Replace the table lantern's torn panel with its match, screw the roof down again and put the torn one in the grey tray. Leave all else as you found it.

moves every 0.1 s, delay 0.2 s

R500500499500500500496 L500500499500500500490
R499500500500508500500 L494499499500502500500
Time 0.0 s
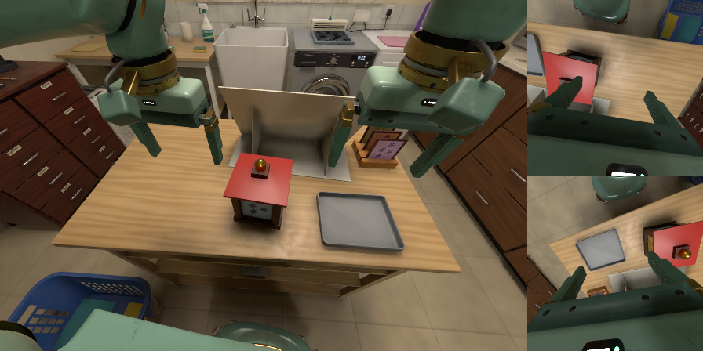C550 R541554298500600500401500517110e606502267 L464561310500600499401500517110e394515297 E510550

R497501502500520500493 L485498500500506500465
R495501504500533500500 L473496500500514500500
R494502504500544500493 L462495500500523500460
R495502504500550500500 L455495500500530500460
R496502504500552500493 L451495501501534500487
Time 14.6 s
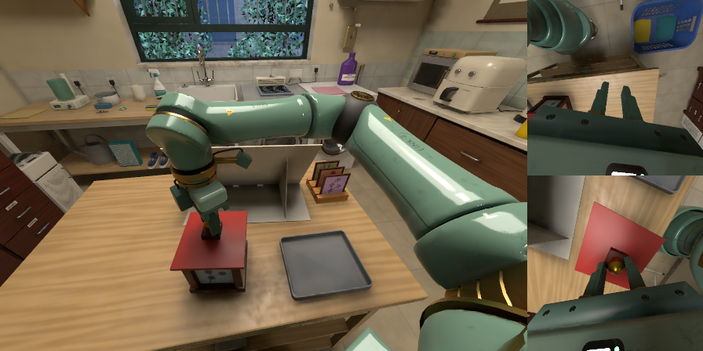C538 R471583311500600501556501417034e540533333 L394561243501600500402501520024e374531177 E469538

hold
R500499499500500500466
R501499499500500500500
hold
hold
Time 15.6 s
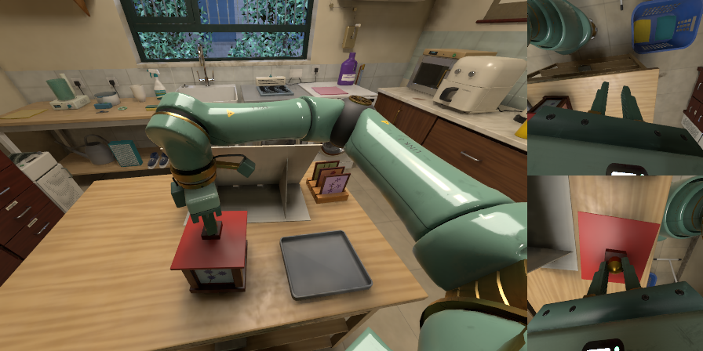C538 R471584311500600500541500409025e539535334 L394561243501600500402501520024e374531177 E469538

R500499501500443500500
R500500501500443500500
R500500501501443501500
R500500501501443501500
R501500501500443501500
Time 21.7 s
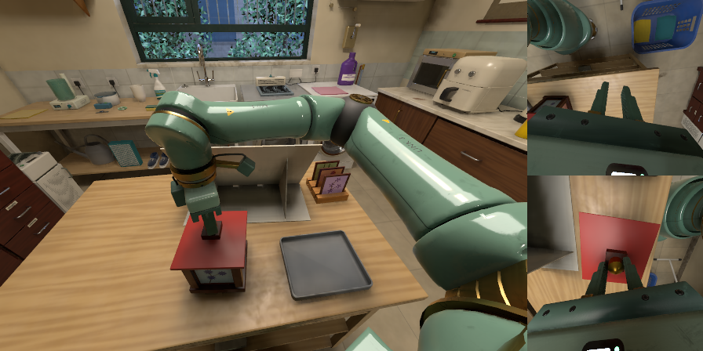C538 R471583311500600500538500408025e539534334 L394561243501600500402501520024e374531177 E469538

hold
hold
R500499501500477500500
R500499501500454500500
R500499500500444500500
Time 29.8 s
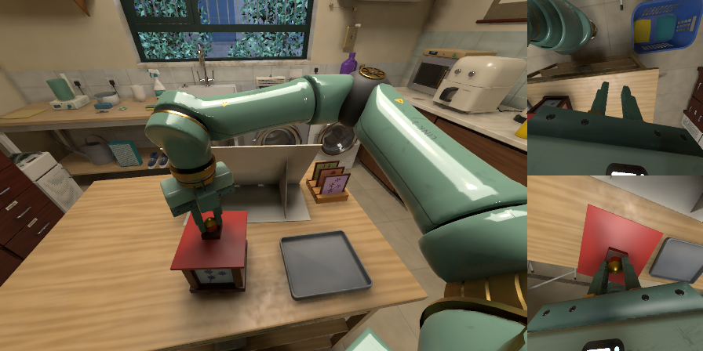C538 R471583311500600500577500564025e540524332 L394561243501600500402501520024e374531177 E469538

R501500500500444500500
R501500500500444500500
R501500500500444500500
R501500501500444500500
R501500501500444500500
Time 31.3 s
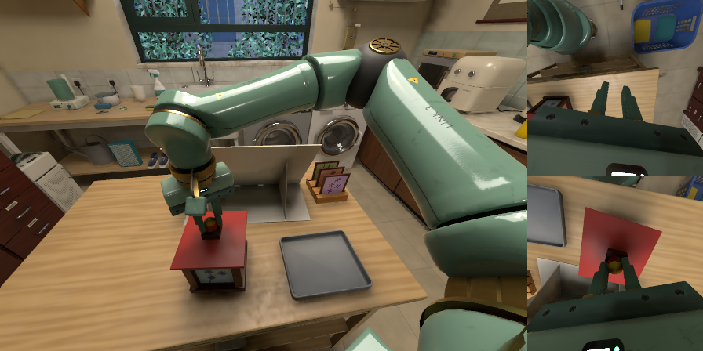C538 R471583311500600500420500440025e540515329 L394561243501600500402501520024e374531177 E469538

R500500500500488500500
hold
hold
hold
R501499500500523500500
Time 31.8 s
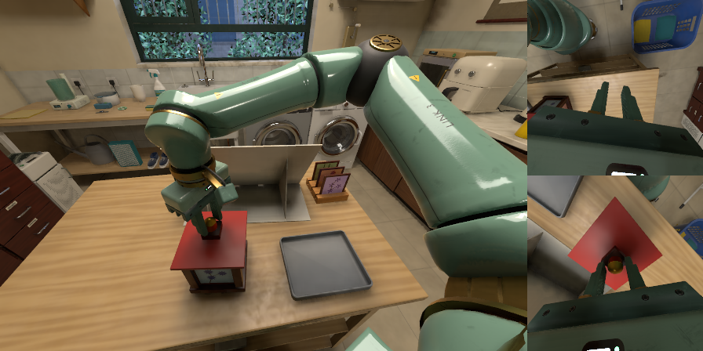C538 R471583311500600500450500414034e540514328 L394561243501600500402501520024e374531177 E469538

R501499500500546500500
R500500500500556500500
R500500500500556500500
R500499499500556500500
R501499499500556500500
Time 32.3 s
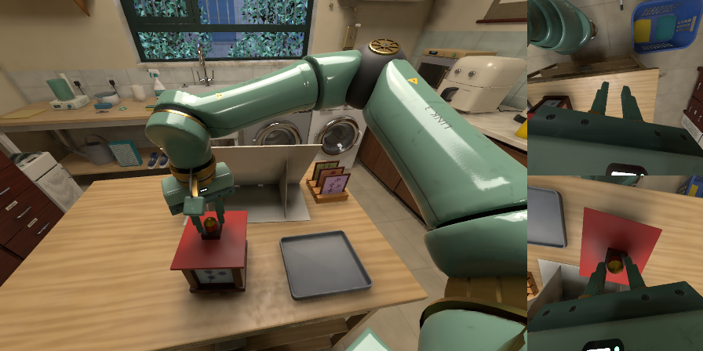C538 R471583311500600500405500470034e540515329 L394561243501600500402501520024e374531177 E469538

R501500500500556500500
R500500500500555500500
R500499500500556500500
R500500500500556500500
R500500499500556500500
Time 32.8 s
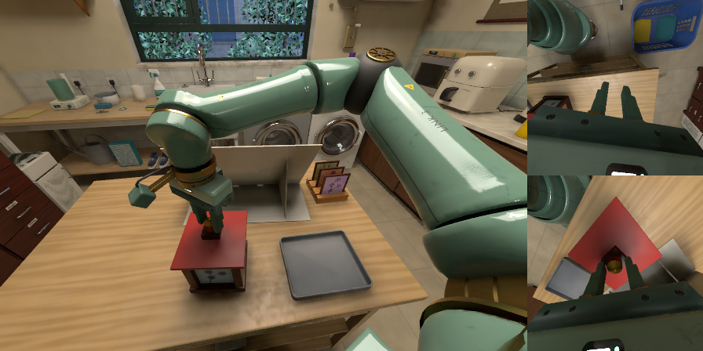C538 R471583311500600500418500558034e540517330 L394561243501600500402501520024e374531177 E469538

R500499499500556500500
R501499500500556499500
R501500500500556499500
R500500500501556500500
R500500500501556500500
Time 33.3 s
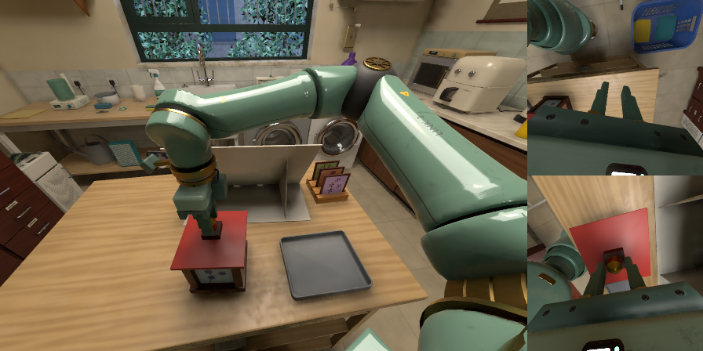C538 R471583311500600499508501600034e541521331 L394561243501600500402501520024e374531177 E469538

R501499499500556500500
R501499499500556500500
R500500500500556500500
R500500500500556500500
R500500500500557500500
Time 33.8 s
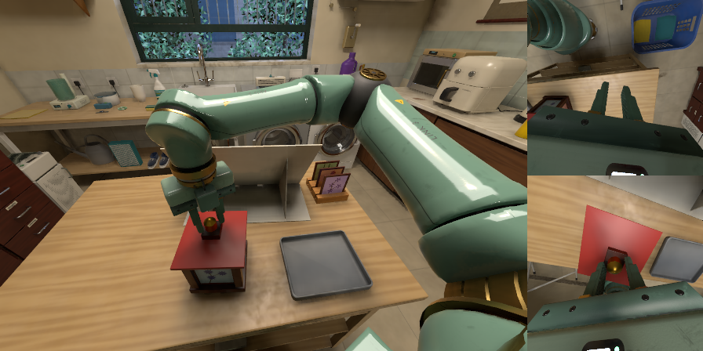C538 R471583311500600500589500545034e541524332 L394561243501600500402501520024e374531177 E469538

R501500499500557500500
R500499499500556499500
R500499499500556499500
R500500500500556500500
R501500500500552500500
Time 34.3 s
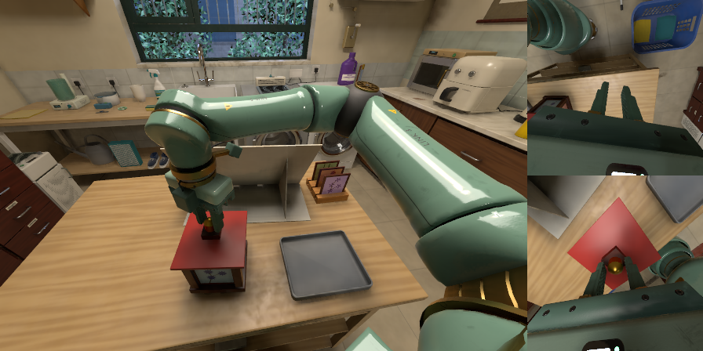C538 R471583311500600500584500446034e540529333 L394561243501600500402501520024e374531177 E469538

R501500500500533500500
R500500499500512500500
hold
R500499500500500500466
hold
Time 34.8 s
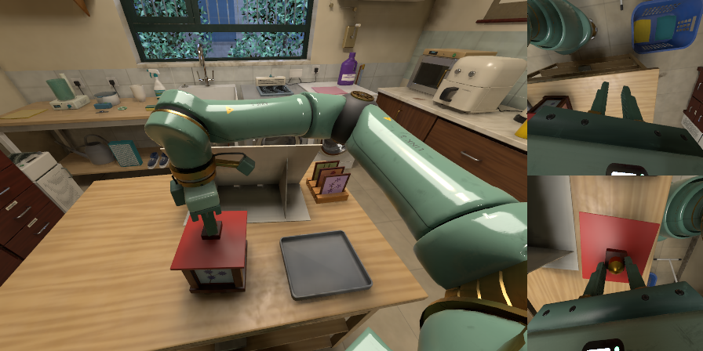C538 R471583311500600500539500408034e540533333 L394561243501600500402501520024e374531177 E469538

hold
hold
hold
hold
R500500500500477500500
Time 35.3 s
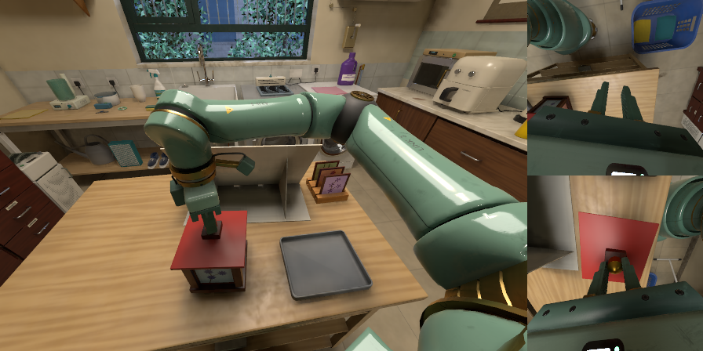C538 R471583311500600500538500408025e539533333 L394561243501600500402501520024e374531177 E469538

R500500500500454500500
R500500501500444500500
R500500501500444500500
R500500501500444500500
R500500500500444500500
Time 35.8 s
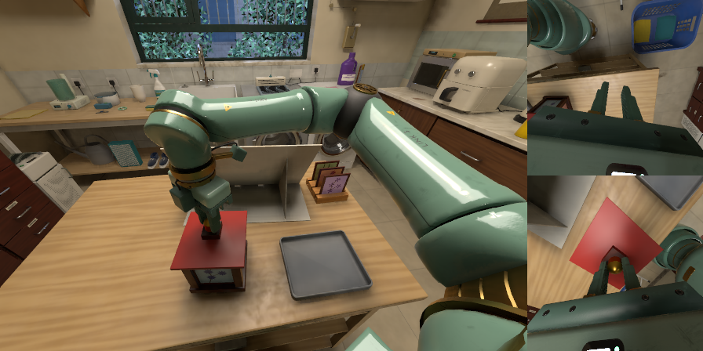C538 R471583311500600500586500448025e540530333 L394561243501600500402501520024e374531177 E469538

R500500500500443500500
R500500500500444500500
R500500500500444501500
R501500500500444501500
R501500500500444500500
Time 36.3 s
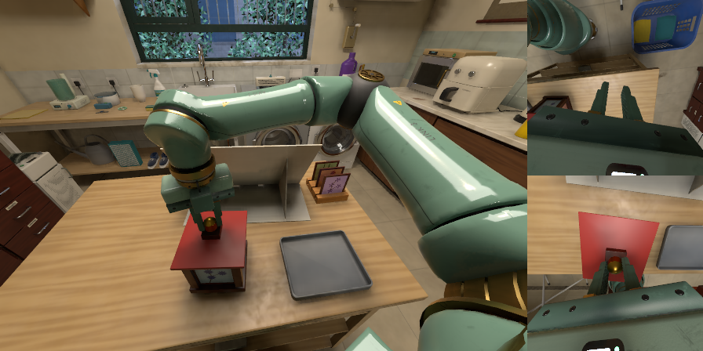C538 R471583311500600500588500547025e540525332 L394561243501600500402501520024e374531177 E469538

R501500500500444500500
R501500500500443500500
R501500500500444500500
R501500500500444500500
R501500500500444500500
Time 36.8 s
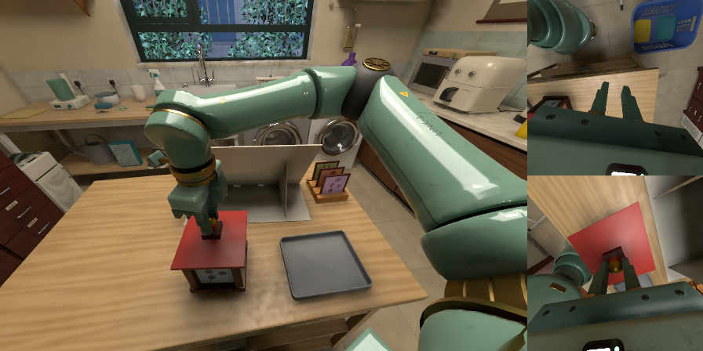C538 R471583311500600500505500600025e540521331 L394561243501600500402501520024e374531177 E469538

R501500500500444500500
R501500500500444500500
R501500501500444500500
R501500501500444500500
R501500501500444500500
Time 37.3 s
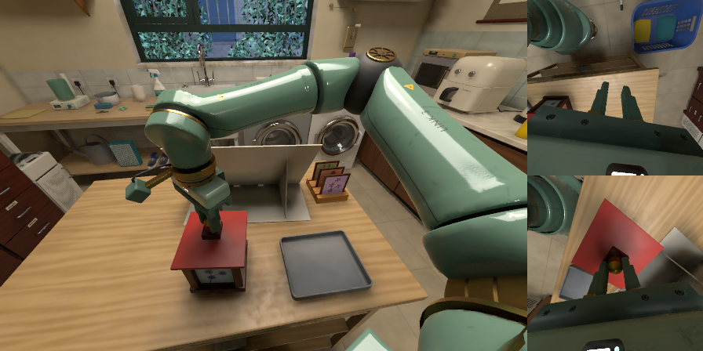C538 R471582311500600500417500556025e540517330 L394561243501600500402501520024e374531177 E469538

R500500501500444500500
R500500501500444500500
R500500501500444500500
R500500500500444500500
R500500500500448500500
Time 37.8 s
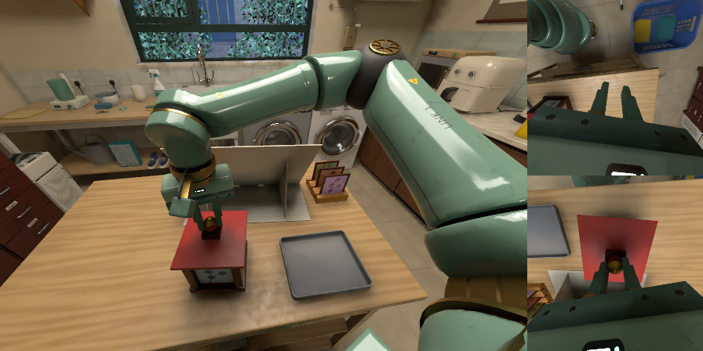C538 R471582311500600500409500458025e540515329 L394561243501600500402501520024e374531177 E469538

R500500500500467500500
R500500500500488500500
hold
hold
R500498500
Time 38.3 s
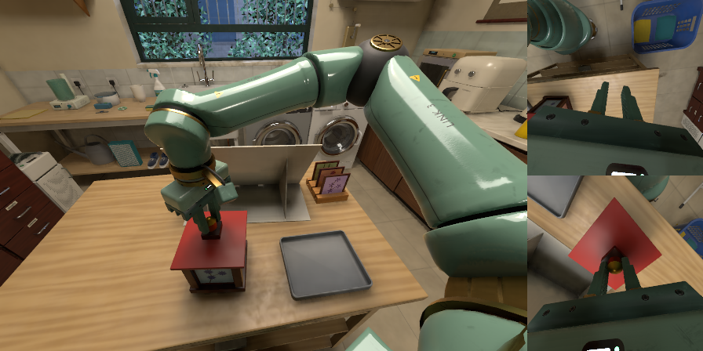C538 R471582311500600500449500414025e540514328 L394561243501600500402501520024e374531177 E469538

R500496500
R500496500
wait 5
R501499499
hold
hold
hold
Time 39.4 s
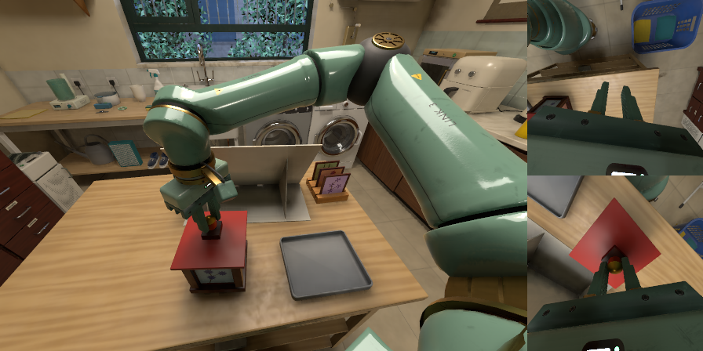C538 R471581311500600500449500414025e540513328 L394561243501600500402501520024e374531177 E469538

R502490499
R505483499500501500500
R517482499500504500500
R531487499500508500500
R543494500500512500500
R550501502500514500500
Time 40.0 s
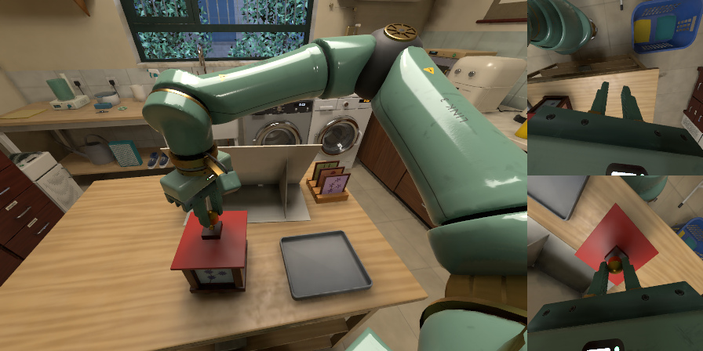C538 R474576311500600500447500415025e544511328 L394561243501600500402501520024e374531177 E469538

R552506505500516499500
R551508507500518499500e550508494
R547509509500518499500
R545509510500518499500
R543510511500519499500
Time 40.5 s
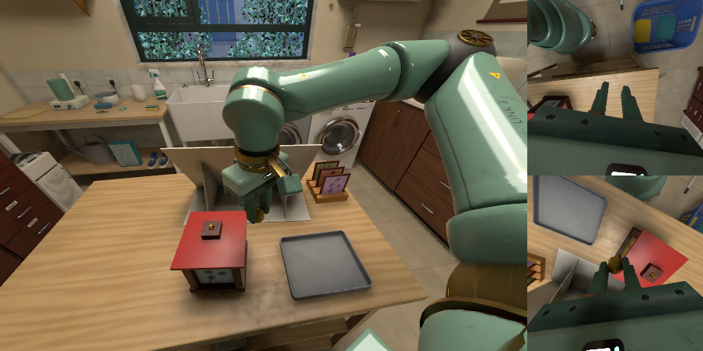C538 R501577313499600500424499435025e575514326 L394561243501600500402501520024e374531177 E469538

R541511512500519499500
R539511513500519499500
R537512514500519499500
R536513516501519499500
R536513517501518500500
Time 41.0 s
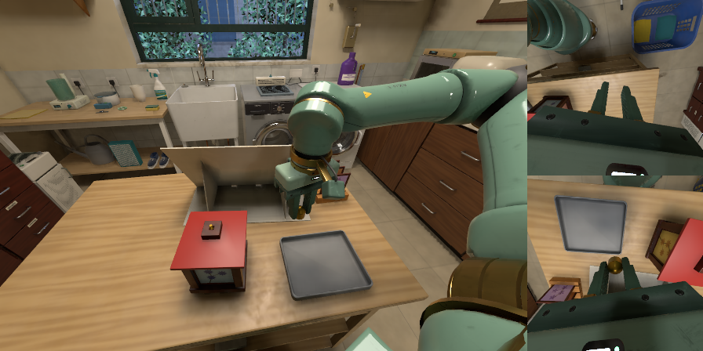C538 R521582319500600499408499460025e593522320 L394561243501600500402501520024e374531177 E469538

R535513518500518500500
R535514519500519499500
R534516520500519499500
R533517521500518499500
R533519523501518499500
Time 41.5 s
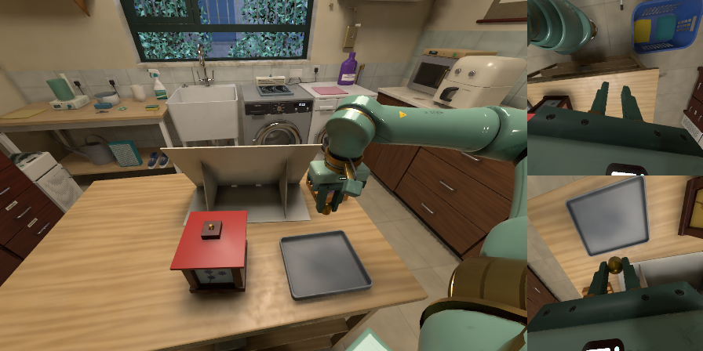C538 R539589328499600499400499493025e610535310 L394561243501600500402501520024e374531177 E469538

R533521525501519499500
R533524527500519500500
R532528528500518500500
R529533528501517499500
R525537527501516499500
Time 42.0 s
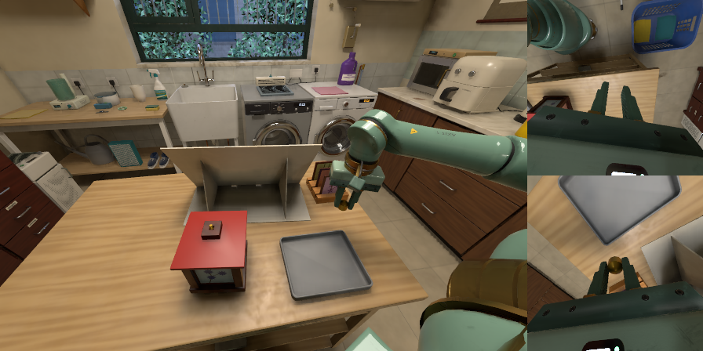C538 R557600340499600499403500526025e617545301 L394561243501600500402501520024e374531177 E469538

R517539520501512500500
R511537512501509500500
R505529505
R501520502
R500512500
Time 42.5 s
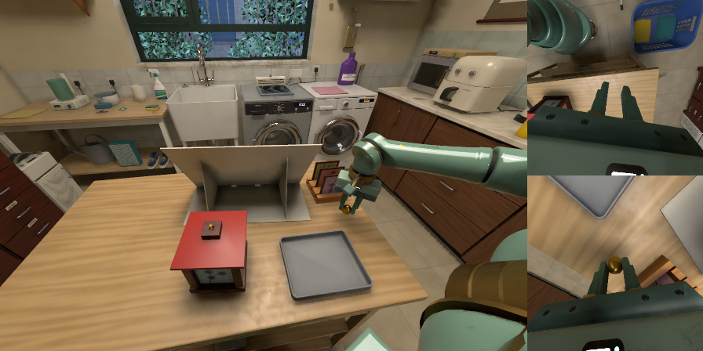C538 R568619351500600499413500549025e617546301 L394561243501600500402501520024e374530177 E469538

R501507500500501500500
R500504500
hold
R500500499
hold
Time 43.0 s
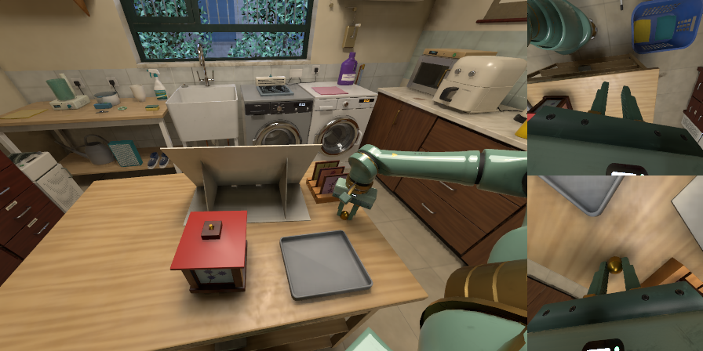C538 R568626352500600500414500551025e615545304 L394561243501600500402500520024e374531177 E469538

R500500499500500500519
hold
R500500500
hold
hold
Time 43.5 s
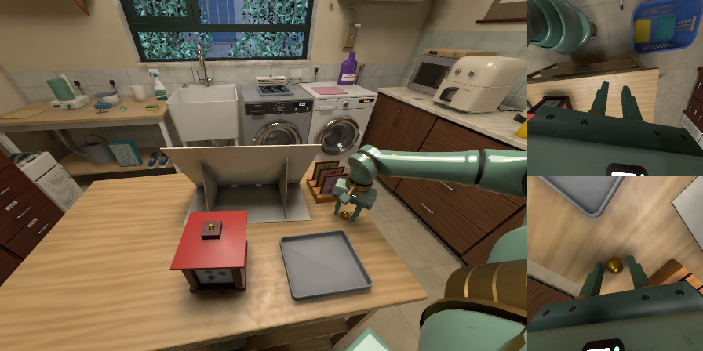C538 R568626352500600500414500551044e615545303 L394561243501600500402501520024e374531177 E469538

hold
hold
hold
R500500500
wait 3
R500489500
R500477499
R496466494500498500500
R491460488500497500505
R482460480500496500500
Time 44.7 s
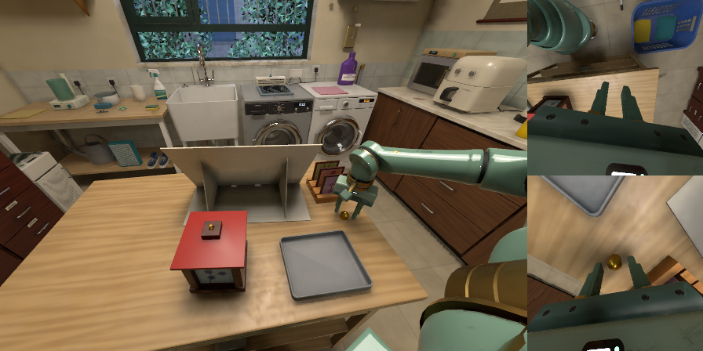C538 R568621352500600500414500551044e616545302 L394561243501600500402501520024e374530177 E469538

R475463473500494500500
R469468469499493499500
R465470468499492499500
R462473469499492500500
R461474470499491500500
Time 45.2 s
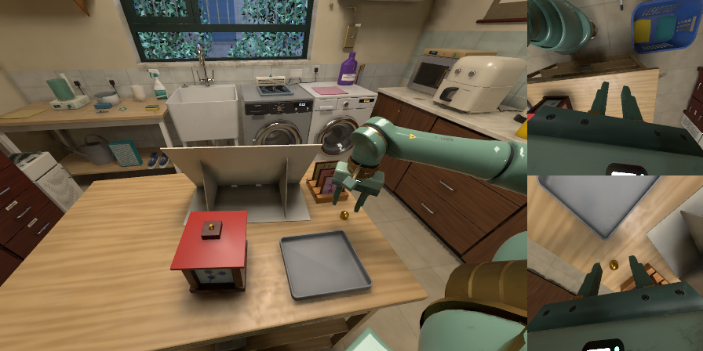C538 R555600340500600500409500542049e616544302 L394561243501600500402501520024e373530177 E469538

R459476472499491500500
R457477473499491500505
R455478475499490500500
R454478477500490501500e459472528
R453480478500490501500e455472526
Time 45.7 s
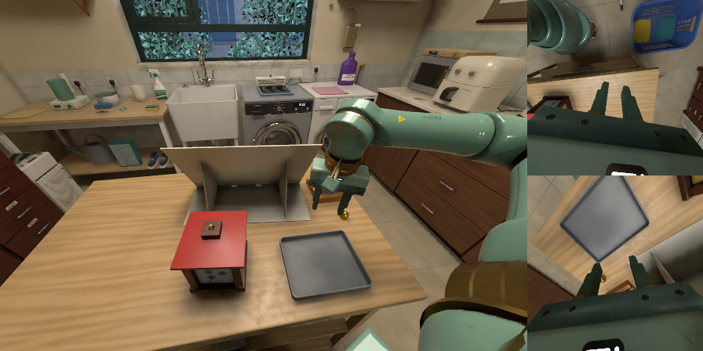C538 R536588326501600500404501529051e607536313 L394561243501600500402500520024e374530177 E469538

R451480480499490501500e451474524
R450481482499491500500e447476521
R449482485499491500500
R448483487499491501500
R447485488499492501500
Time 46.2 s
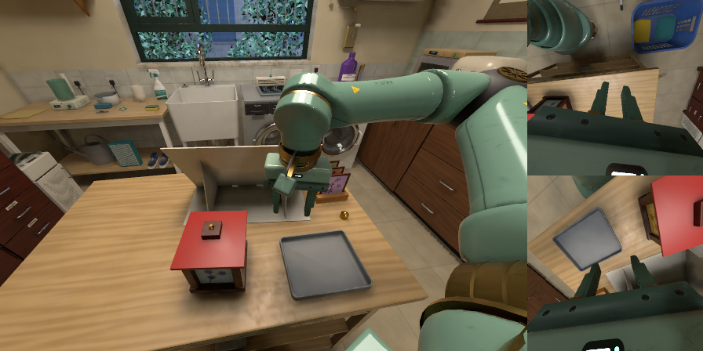C538 R511578316501600501401501511054e582522326 L394561243500600500402500520024e374530177 E469538

R448487491500493501500
R449490494500493501500
R454494497500494501500
R461499499499496501500
R472507500500497501500
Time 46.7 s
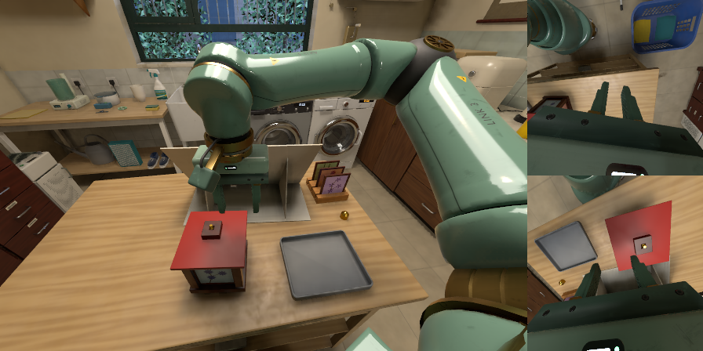C538 R484570311501600500400501497054e554514329 L394561243500600500402500520024e374530177 E469538

R482513501500498501500
R491514500
R496510500
R500505500
hold
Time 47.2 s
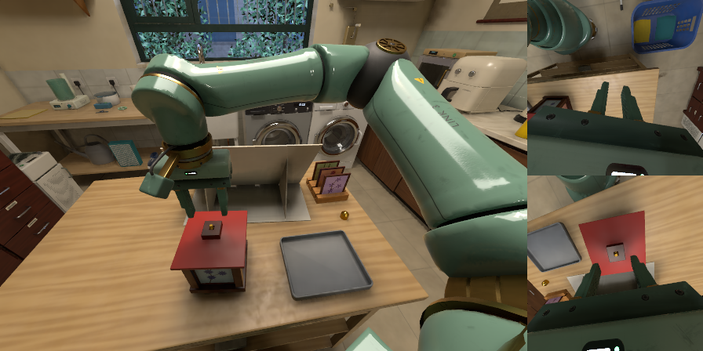C538 R471574311501600500400501492054e541515329 L394561243501600500402500520024e374530177 E469538

hold
R500500499
R500501499
R500507499500502500500
R501513500500504500500
R501519500
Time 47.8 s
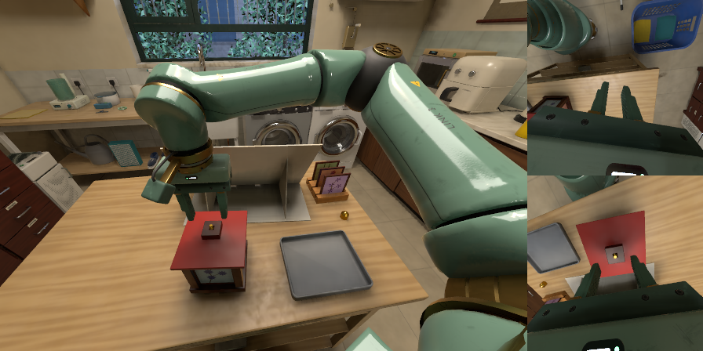C538 R471576311500600500400500492054e541516329 L394561243501600500402501520024e374530177 E469538

R501521500500502500500
R500519500
R500514500
R500510500
R501508499
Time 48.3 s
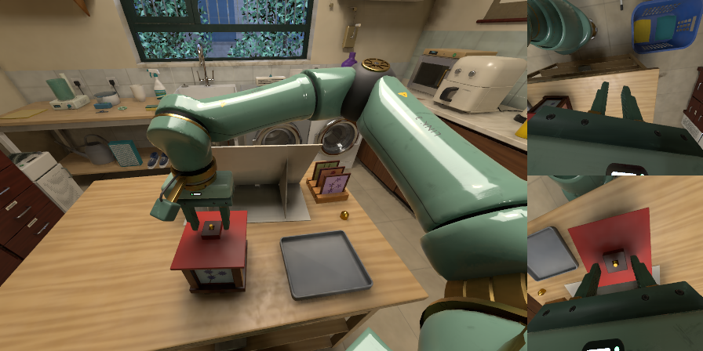C538 R471585311501600500400501497054e540521331 L394561243501600500402501520024e374530177 E469538

hold
hold
R500499500
R500499500500500500460
R500500500500500500460
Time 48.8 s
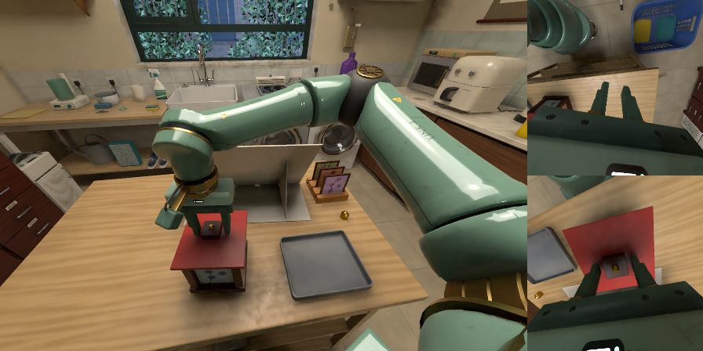C538 R471588311500600500400500497054e540523332 L394561243501600500402501520024e374530177 E469538

R500500500500500500463
hold
hold
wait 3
R500490499
R500479499
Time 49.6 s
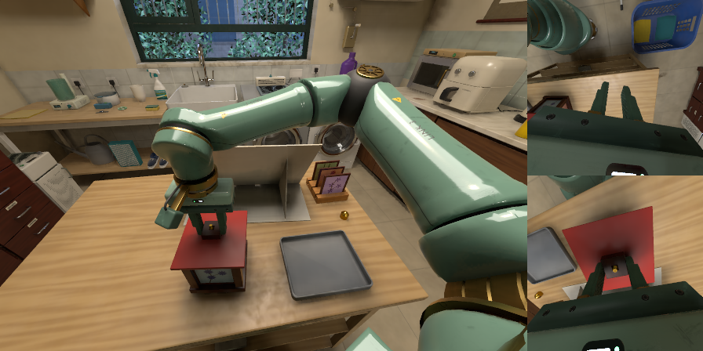C538 R471588311500600500400500497038e540523332 L394561243501600500402501520024e374530177 E469538

R501469499
R500464499
R493465500
R483470500
R467479500
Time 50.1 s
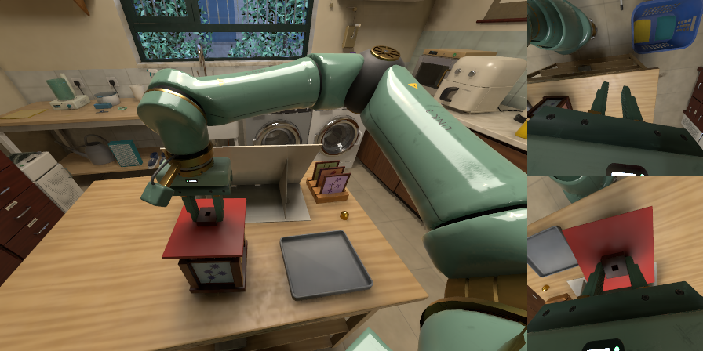C538 R471575311500600500400500497038e541517330 L394561243501600500402501520024e374530177 E469538

R455489500
R450501501
R449511501
R452521501
R457530501
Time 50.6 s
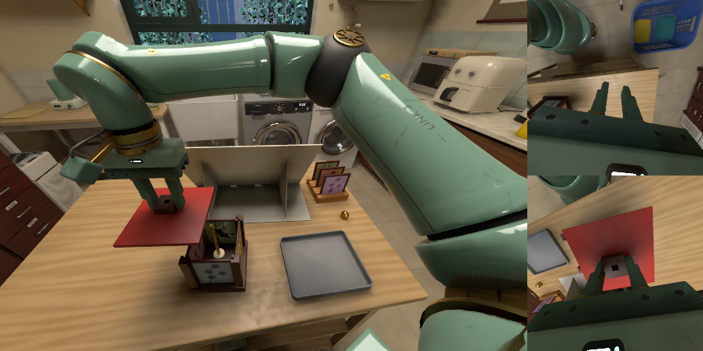C538 R451569312501600499400501497038e524512323 L394561243501600500402500520024e374530177 E469538

R464537501
R470543501
R477548501
R483550501500500501500
R488552501
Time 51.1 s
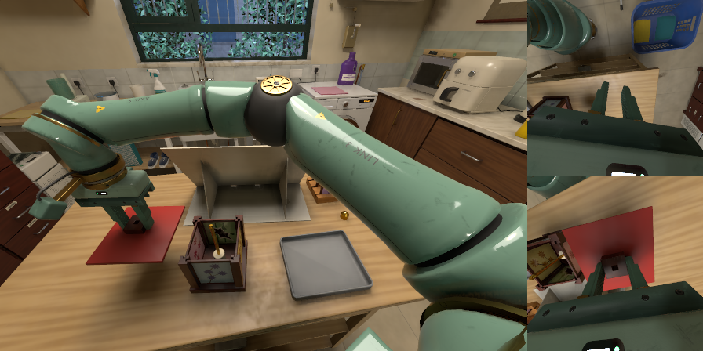C538 R431587312501600500400501497038e504524315 L394561243501600500402500520024e374530177 E469538

R492551500
R496547500
R499541500
R500530500
R501519500
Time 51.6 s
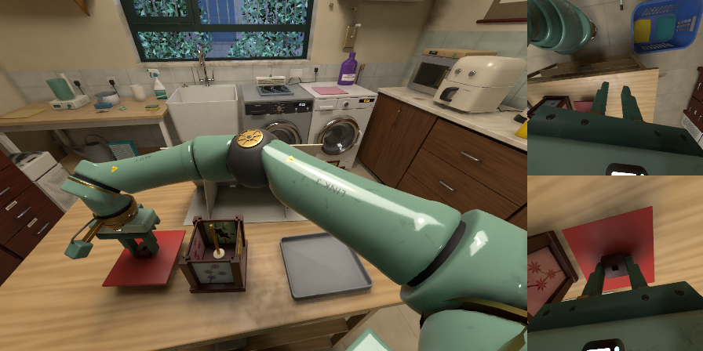C538 R426613313501600500400501497038e496541311 L394561243501600500402501520024e374530177 E469538

R501511499
R501508499
hold
hold
hold
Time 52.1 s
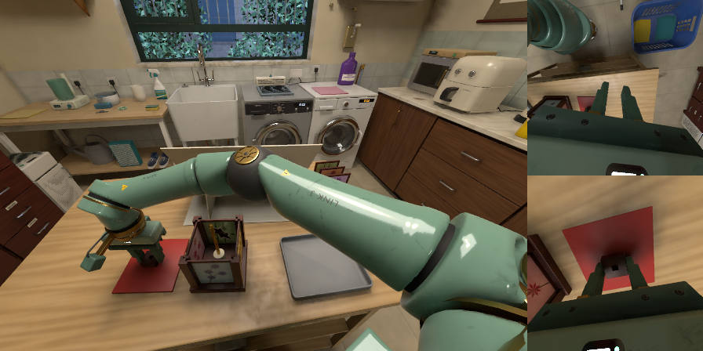C538 R426621312500600500400500497038e495547310 L394561243501600500402501520024e374530177 E469538

R500499500
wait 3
R501500499500500500516
hold
hold
R500499500
hold
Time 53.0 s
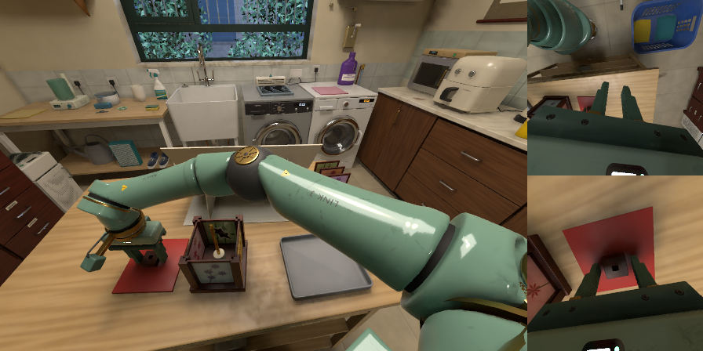C538 R426621312501600500400501497054e495547310 L394561243501600500402501520024e374530177 E469538

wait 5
R501499499
hold
hold
R501489500
R501477500
R503463500500502500500
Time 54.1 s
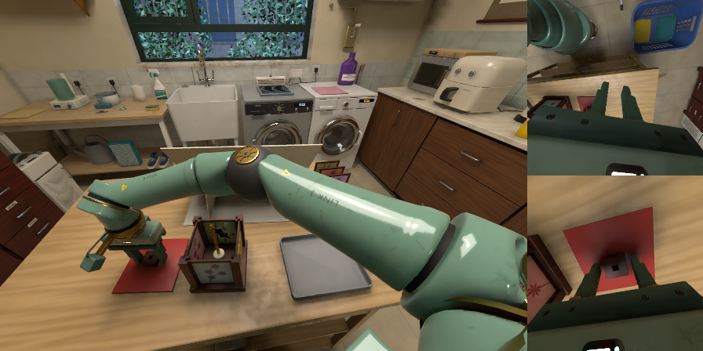C538 R426621312501600500400501497054e496547310 L394561243501600500402501520024e374530177 E469538

R506453501500504500503 L502500501
R513448502500506500500 L508501507500502500500
R520448504500507500493 L516503516500505500500
R528450507500508500500 L526504527500508500500
R533453509499509499491 L534505535500512500500
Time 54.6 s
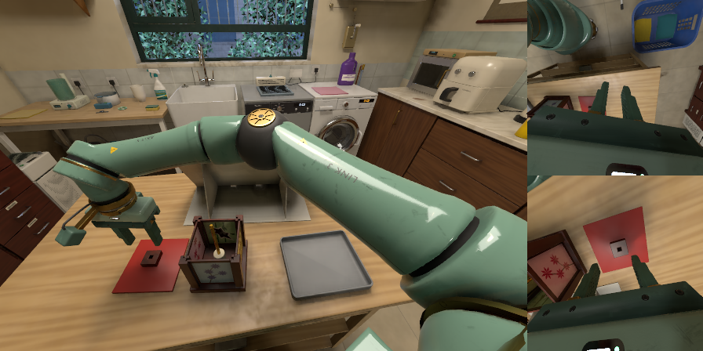C538 R429599313500600500400500503057e500534314 L396562245501600500402501522024e374530179 E469538

R537457511499510499500 L538505539500515501500
R540461513500510499500 L538505540501517501500
R543464514500511499500 L537504539501519500500
R544466515499512499495 L536504537501519500500
R545469517499512500500 L535504536501519500500
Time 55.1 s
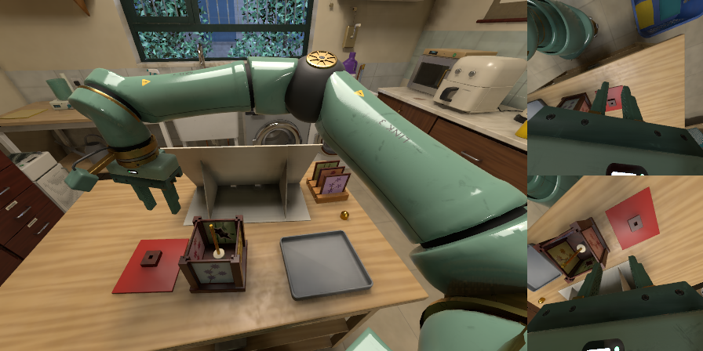C538 R447576319500600501402499520048e518518322 L414565264500600500411500545024e373525203 E469538

R546471519500512499500 L534504535501519500500
R547473520500513499500 L533503534501519500500
R547475521500513499495 L532503534501520500500
R547477523500513499500 L532504534501520500500
R548478525499514499497 L533504534500519500500
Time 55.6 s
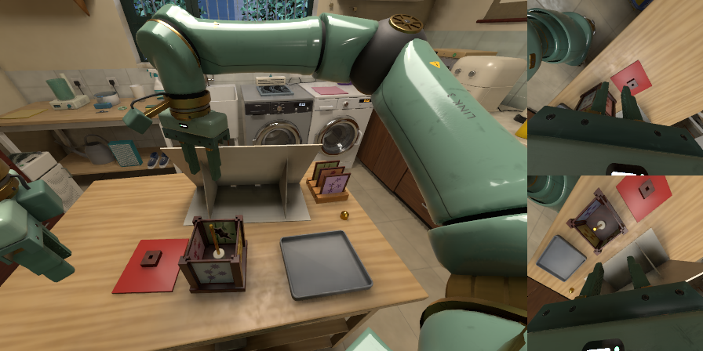C538 R474559330499600500410499544038e546508326 L433567284500600500435500576024e383526233 E469538

R548480526499514499500 L533504534500519500500
R548482527500514499497 L533505535501520500500
R547484528500514499500 L534506536501519500500
R547486530500514500500 L535507538501519500500e540515535
R547489531500513500500 L536509539501518500500e543519533
